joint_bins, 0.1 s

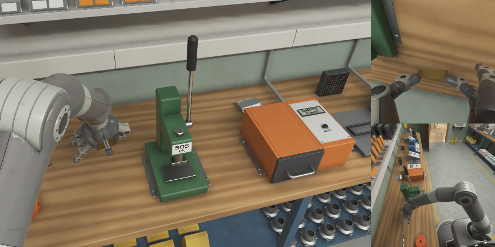R joints -47 36 21 99 -18 26 -122, 335 621 91, 7 42 -90, -99 -8 -11, 54, tips 0 -40 164, 30 105 172, 0 37 166, -30 100 174. Torso joints 778. Camera 323 -262 926, 24 71 -66, 96 -29 4

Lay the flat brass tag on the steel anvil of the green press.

138 121 131 142 141 120 118 65 128 128 128 128 128 128 128 128 128 128 128 128 128
